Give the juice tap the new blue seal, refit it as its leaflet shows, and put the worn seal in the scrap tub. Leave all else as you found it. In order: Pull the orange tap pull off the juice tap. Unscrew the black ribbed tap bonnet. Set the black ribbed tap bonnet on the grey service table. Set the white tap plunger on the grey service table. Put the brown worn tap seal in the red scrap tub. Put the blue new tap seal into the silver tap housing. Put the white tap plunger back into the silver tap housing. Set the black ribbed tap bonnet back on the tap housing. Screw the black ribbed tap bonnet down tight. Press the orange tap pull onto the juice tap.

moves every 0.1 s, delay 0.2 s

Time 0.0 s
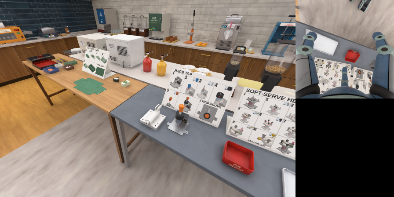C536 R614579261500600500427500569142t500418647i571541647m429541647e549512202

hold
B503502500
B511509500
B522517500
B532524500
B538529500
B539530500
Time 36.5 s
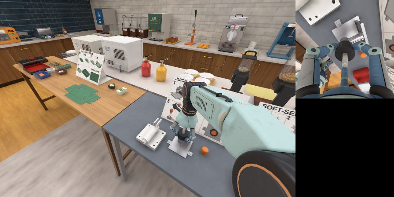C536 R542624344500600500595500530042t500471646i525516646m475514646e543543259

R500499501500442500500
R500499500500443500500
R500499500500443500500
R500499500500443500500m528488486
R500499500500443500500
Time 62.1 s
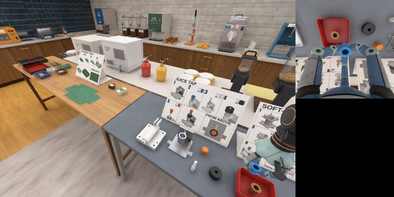C536 R595618307501600500456501590028t500480646i520512646m480511646e560526233

R449492537
R448492538
R449493536
R449493535
R449493535
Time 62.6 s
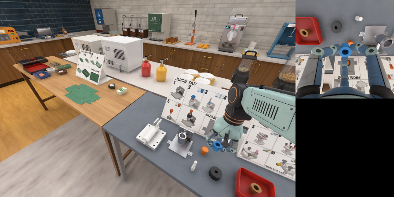C536 R567613327501600499456501590028t500480646i520512646m480511646e552532245

R453497531
R464506524
R477512516
R490514508
R498511502
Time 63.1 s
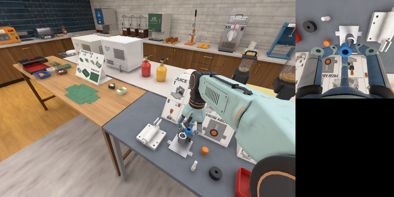C536 R543613343500600499456501590028t500480646i520512646m480511646e543542257

R501506500
hold
hold
hold
R500501499
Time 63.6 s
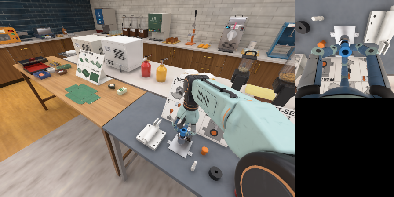C536 R542617344500600500456500590028t500480646i520512646m480511646e543542258

hold
R500502500
R501503500
R501504500t500510496m514493493
R500504500
R499504499
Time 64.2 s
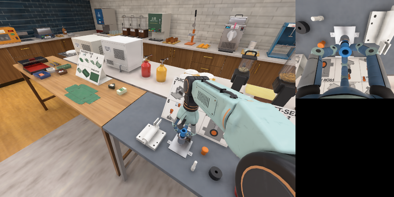C536 R542618344500600500456500590028t500480646i520512646m480511646e543542258

R499503499
R500503500
R500505500
R500505500
R500505500
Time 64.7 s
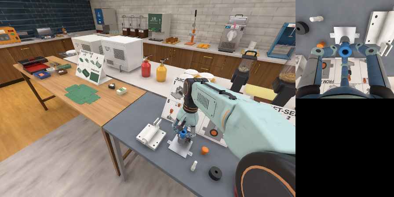C536 R542620344500600500456500590028t500479646i520511646m481511646e543543258

R500505501
R500504501
R500504500
R500505500
R500504500
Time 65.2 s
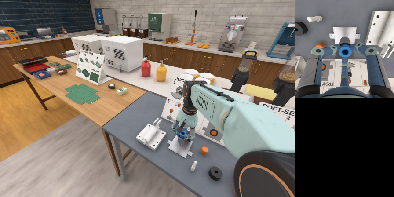C536 R542623344500600500456500590028t500479646i520511646m481511646e543543258

R500502500
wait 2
R500501500t500505498i493497497m507496497
R500502500t500501500i499500500m501500500
Rt500498500i502501500m498501500
R500500500t500496500i504502500m497502500
R500494501t500490500i507504500m493504500
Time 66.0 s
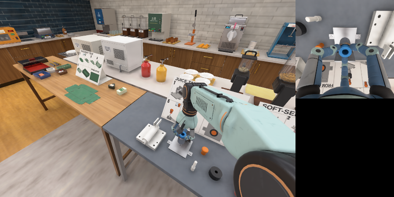C536 R542624344500600500456500590030t500479647i521512646m480512646e543543259

R500485500t500489500i507504500m493504500
R503477492t500493500i504502500m495503500
R506475482t500498500m498501500
R511483467
R515494455t500501500
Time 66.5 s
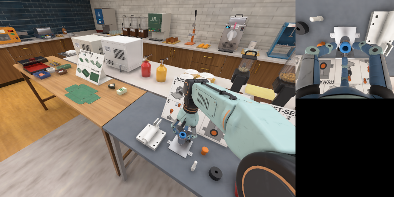C536 R543616340500600500456500590048t500467647i528516646m472516646e544539254

R518504450
R518512453
R512522467
R505527483
R502524494
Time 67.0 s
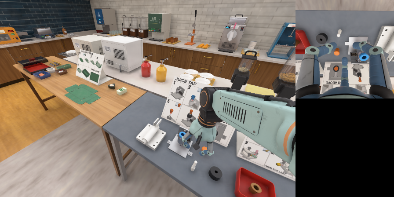C536 R551620317500600501456499590048t500468647i528516646m472516646e548525237

R501515499
R500509500
R500505500
hold
hold
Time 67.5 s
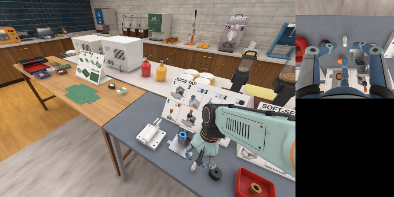C536 R552628315500600500456500590048t500468647i528516646m472516646e548526238

hold
R499511500t500504500i496498500m504498500
R499522501
R499527501
R500526500t500503499i496498499m504498499
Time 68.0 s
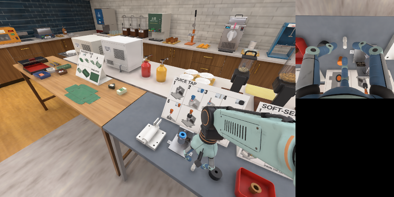C536 R552634316500600500456500590041t500472646i525514646m475514646e549527240

R500519500t500501500i500501500m499500500
R500512500t500504499i496498499m504498499
R500506500t500499501i501500501m499500501
R500503499t500502499i496498499m504498499
R500501500t500498501i502501501m499501501
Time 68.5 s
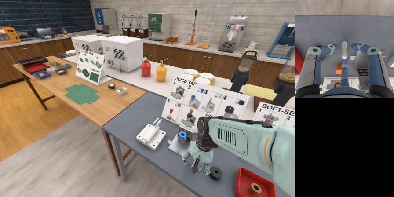C536 R552642315500600500456500590036t500474646i522513646m477513646e549530244

hold
Ri502501501m498501501
hold
Rt500506500i495497500m505497500
R500499499t500513500i490494500m510494500
Rt500513500i489494500m511494500
R500499500t500512500i489494500m511494500
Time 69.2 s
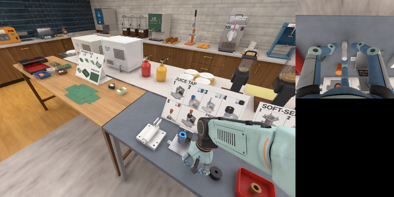C536 R552642315500600500456500590029t500478647i520511647m481511647e549530244

Rt500504498i495497498m505497498
Rt500504500i496498500m504497500
Rt500503498i497498498m503498498
R500500499t500507497i493496496m507496496
R500498499t500509495i489493493m512494493
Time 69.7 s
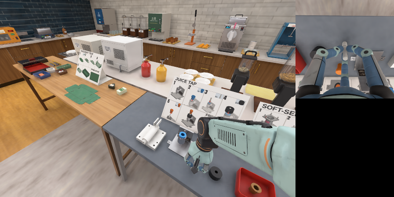C536 R552642315500600500456500590009t500488647i511507647m489506647e549530243

R500491500m511494494
R500481500
R500469499
R500460500
R499457502
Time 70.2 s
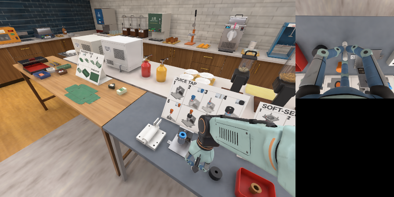C536 R552636315500600500456500590006t500490646i510506646m490506646e549527240

R498455507
R495455517
R492456530
R486469544
R482486553
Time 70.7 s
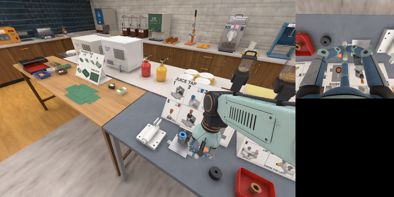C536 R550612320500600500456500590006t500490646i510506646m490506646e547526238

R482500549
R487508537
R492512520
R497513508
R499509503
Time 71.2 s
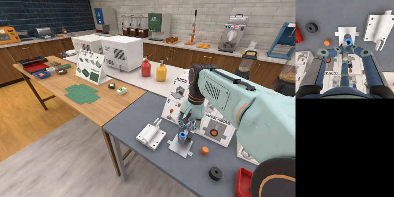C536 R542608343500600499456501590006t500490646i510506646m490506646e543541256

R500505501
hold
hold
hold
hold
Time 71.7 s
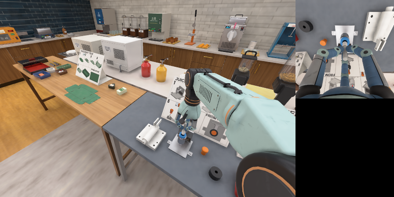C536 R542611344500600500456500590006t500490646i510506646m490506646e542542257

R500501500
R500503500
R500504500
R500504500i490495494
R500504500
R499505500
R499505499
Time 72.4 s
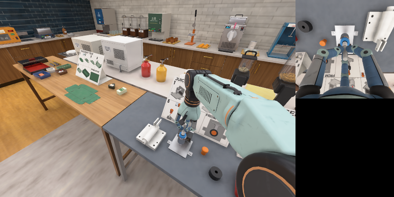C536 R542612344500600500456500590006t500490646i510506646m490506646e543542257

R500505499
R500505500
R500505501
R500505500
R500505500
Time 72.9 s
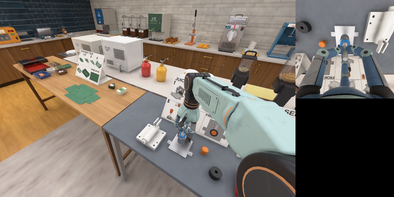C536 R542615344500600500456500590006t500490646i510506646m490506646e543542257

R500505500
R500506500
R500505500
R500505500
R500505500
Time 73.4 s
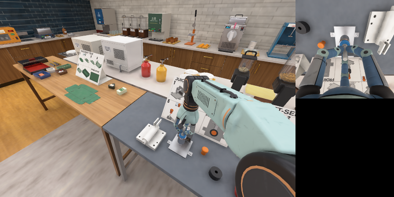C536 R542618344500600500456500590006t500490646i510506646m490506646e543542258

R501504500
R501502500
hold
hold
Rt500504498i495497498m505497497
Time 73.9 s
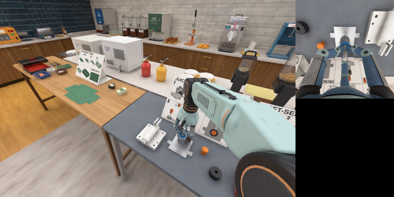C536 R542620344500600500456500590006t500490646i510506645m490506646e543543258

Rt500499500i499500500m501500500
Rt500498500i502501500m498501500
Rt500496500i504502500m496502500
Rt500489500i510506500m490505500
Rt500479500i521512500m480511500
Rt500478500i520512500m479512500
Rt500482500i515508500m485509500
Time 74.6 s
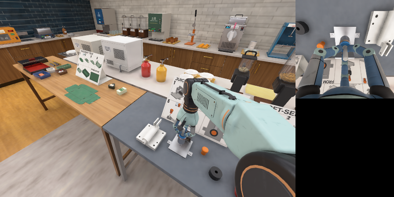C536 R542620344500600500456500590029t500478646i520511646m481511646e543543258

hold
hold
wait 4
R499500500
hold
R499495500
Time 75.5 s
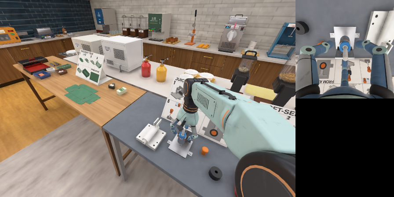C536 R542620344500600500456500590063t500460646i534519646m466520646e543543258

R500486500
R500474500
R501464499
R510463491
R524474476
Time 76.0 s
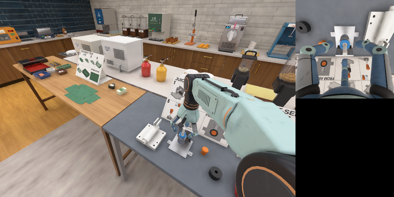C536 R542609344500600500456500590063t500460646i534519646m466520646e542541257

R535492464
R540512459
R539527461
R537534464
R534538467
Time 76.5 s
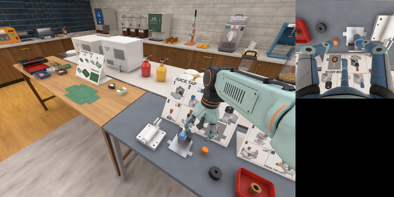C536 R557607328500600501456499590063t500460646i534519646m466520646e550529241

R532544469
R525544475
R515540483
R507533490
R504524496
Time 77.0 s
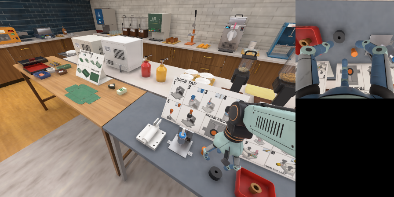C536 R574631312500600500456500590063t500460646i535519646m466520646e556527237

R502515498
R501508499
R500503499
R500501500
hold
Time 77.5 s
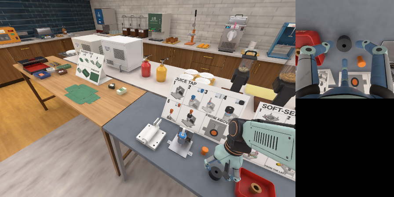C536 R575639310500600500456500590063t500460646i534519646m466520646e557529239

hold
hold
R500510500
R500521499
R500524499
R500520499
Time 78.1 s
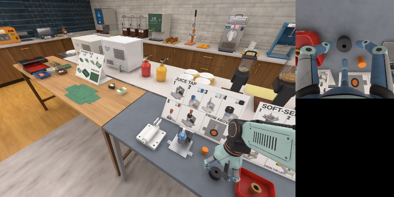C536 R575644310500600500456500590063t500460646i535519646m466520646e558531241

R501513499
R501506500
hold
hold
hold
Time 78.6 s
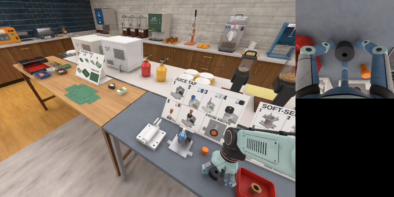C536 R575650310500600500456500590063t500460646i534519646m466520646e559533244

R501499500t500511500i490495500m510494500
hold
R501499500t500511500i490495500m509495500
Rt500503499i496498499m504498499
Rt500510497i487492495m513492495
Rt500517493i478487489m523487488
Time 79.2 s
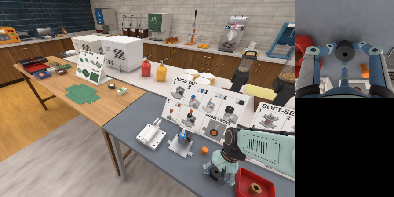C536 R576649310500600500456500590046t500470647i527516647m473515647e559533244

Rt500520492i475485487m526485486
R500498500
R500491500500499500500t500520492m524486488
R499481501500494500500
R496469504500479500500
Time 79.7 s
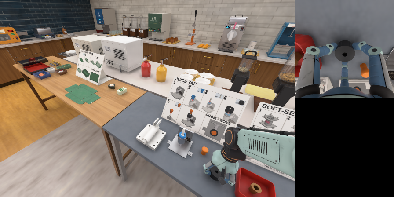C536 R576647310500600500455500589042t500470646i526515646m475514645e559532243

R493460508500464500500
R484453516500457500500
R475449524500455500500
R469450530500456500500
R466454533499456500500
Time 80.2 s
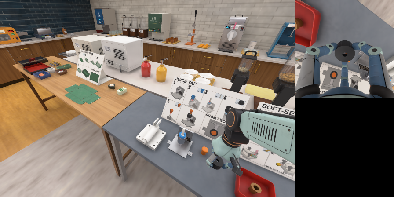C536 R567622318500600501408500538042t500470646i526515646m475514645e554527238

R465460536499456500500
R463465538500455500500
R461471540500455501500
R463481538500456501500
R474504527500456500500
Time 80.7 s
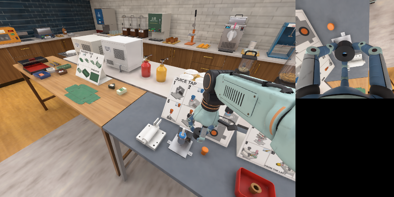C536 R548603338500600500410500457042t500470646i526515646m475514645e546535250

R485525515501458500500
R494527506501469501500
R499518501500481501500
R500510500500491500500
R500505500
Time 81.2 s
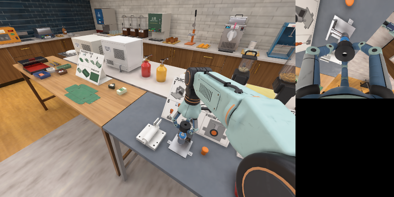C536 R542611344500600500448499415042t500470646i526515646m475514645e542542257

hold
hold
R500500500t500520491i476484487m524487488
R500501500
R500502500
R500503500
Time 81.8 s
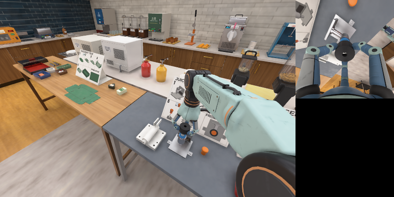C536 R542612344500600500449500414042t500471646i526515646m476514645e542542257

R500504500
R500504500
R500504500
R500505500
R500505500
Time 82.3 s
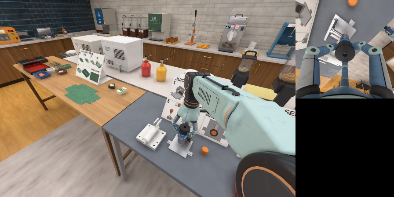C536 R542614344500600500449500414042t500471646i526514646m476515645e543542257

R500504500
R500504500
R500505500
R500505500m523485488
R500504500
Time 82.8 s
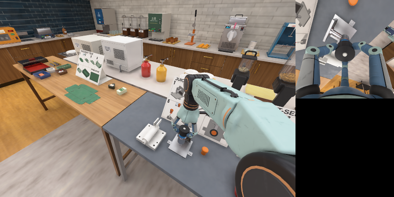C536 R542617344500600500449500414042t500471646i526514646m476515645e543542258

R500504500
R500505500
R500505500
R500505500
R500505500
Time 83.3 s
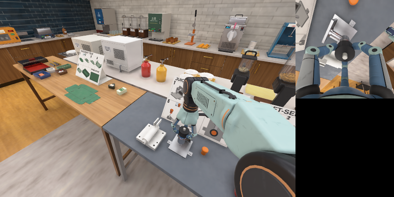C536 R542619344500600500449500414042t500471646i526514646m476514645e543543258

R500505500
R500505500
R499505500
R499505500
R500505500
